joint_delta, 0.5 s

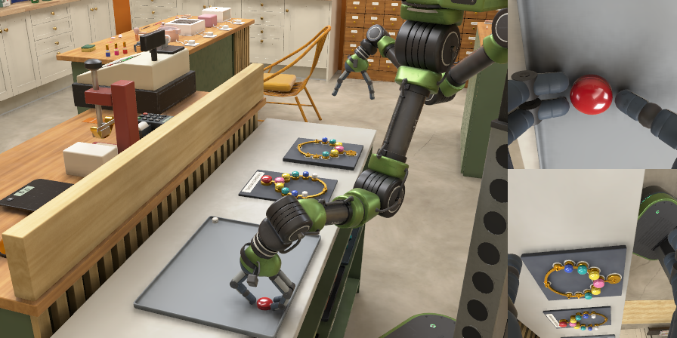R joints 9 42 76 35 -92 153, 700 -230 992, -14 22 -97, -84 -54 0, 126, tips 0 -75 146, 12 74 147, -12 74 147. L joints 97 19 88 31 -90 120, 62 741 828, -7 -5 -100, 84 54 -8, 36, tips 0 27 129, 12 -27 131, -12 -26 131. Torso joints 595. Base. Camera -711 1380 1608, 72 -57 -41, -62 -79 0

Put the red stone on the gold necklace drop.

L502496503507501499492t500496500i500505500m500505500 B500500500
